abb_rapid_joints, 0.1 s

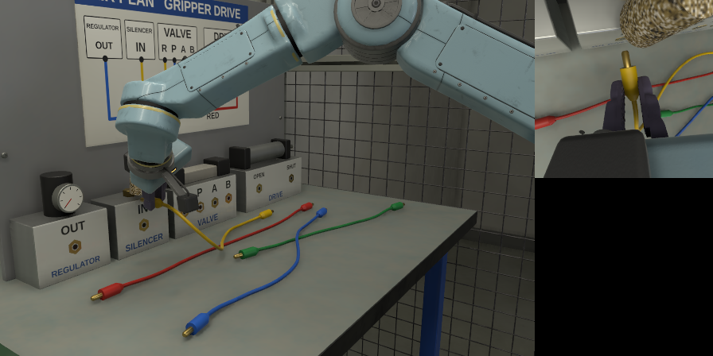R joints -13 55 15 65 -73 62 28, 764 154 112, 47 -36 -81, 0 -91 41, 15. Torso joints 535. Base. Camera 140 681 324, 58 -79 -21, -81 -59 0
MoveAbsJ [-12.9,55.1,14.8,64.9,-72.9,62.4,28.5], vmax, fine, tool0;
g_MoveTo 14.8;
Set_torso [535.1];
Set_base [0.0,0.0,0.0];

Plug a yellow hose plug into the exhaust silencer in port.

MoveAbsJ [-12.9,55.1,14.8,65.0,-72.9,62.4,28.4], vmax, fine, tool0;
g_MoveTo 0.0;
